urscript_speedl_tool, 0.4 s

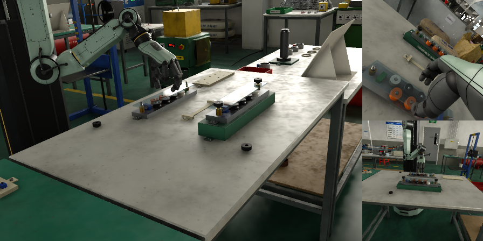R -77 360 1259, 0 100 0, 81 -1 -58, 59, tips 19 17 149, 31 95 150, 8 95 150, -13 49 79. Base. Camera 435, -2 37 93, 100 6 0

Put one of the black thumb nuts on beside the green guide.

speedl(in_tool([-0.111, 0.107, -0.038, 0.00, 0.00, -0.06]), a=5)
rq_move(155)
set_thumb([0.000, 0.010, 0.000])
set_index([0.000, -0.010, 0.000])
set_middle([0.000, -0.010, 0.000])
set_ring([0.000, 0.000, 0.000])
set_base([0.000, 0.000, 0.000])
